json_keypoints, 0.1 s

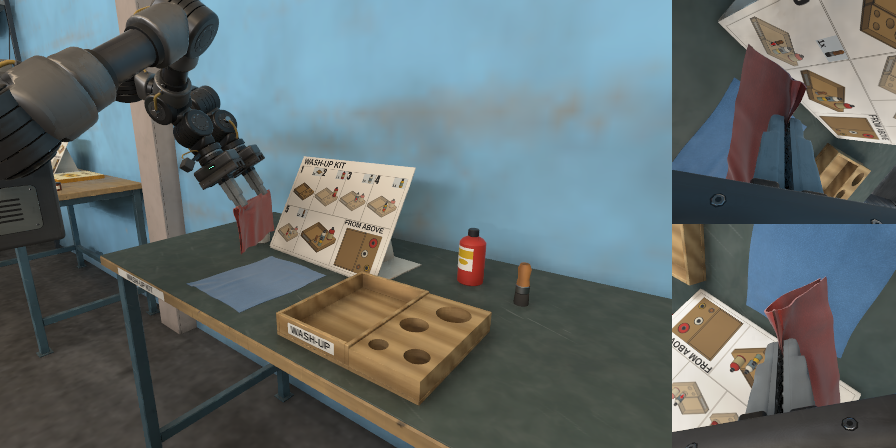R 520 -112 185, 28 -43 -86, -46 72 -52, 2. L 637 -36 186, 28 -44 -85, 45 -72 52, 3. Base. Camera -22 -973 401, 69 68 -27, 70 -72 -2
{"right": {"points": [485.9, -60.0, 288.0, 524.8, -120.3, 191.1, 514.4, -104.1, 179.5]}, "left": {"points": [604.1, 17.2, 288.3, 642.2, -44.0, 191.7, 632.0, -27.7, 180.0]}, "base": [0.0, 0.0, 0.000]}

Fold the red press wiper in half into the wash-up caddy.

{"right": {"points": [485.8, -60.1, 287.9, 524.8, -121.0, 191.5, 513.9, -103.8, 179.1]}, "left": {"points": [604.3, 17.4, 288.5, 642.7, -43.9, 192.1, 632.3, -27.3, 180.1]}, "base": [0.0, 0.0, -0.011]}
